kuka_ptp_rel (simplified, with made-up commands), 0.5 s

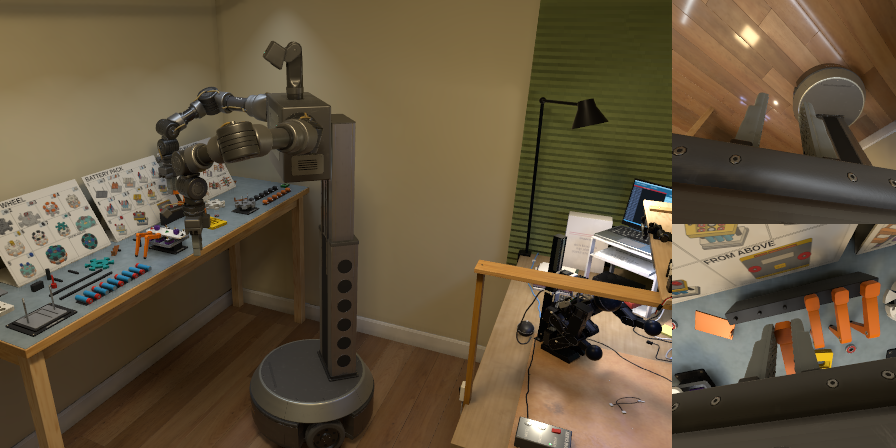R joints 96 51 -123 82 -62 7 -17, 535 -475 140, 1 0 -100, -66 -76 0, 17. L joints 106 52 -123 116 -68 0 -39, 447 371 200, 0 0 -100, -17 -99 0, 34. Torso joints 884. Base. Camera 444 2007 900, -25 -90 -36, -96 26 0

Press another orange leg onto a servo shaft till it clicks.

R: PTP_REL {A1 1.13, A2 -8.12, A3 8.24, A4 10.04, A5 -7.31, A6 -2.63, A7 39.80}
R: GRIP(0.1)
L: PTP_REL {A1 -0.10, A2 -0.07, A3 -0.01, A4 0.03, A5 0.06, A6 -0.12, A7 0.10}
SET_torso({t1 0.9})
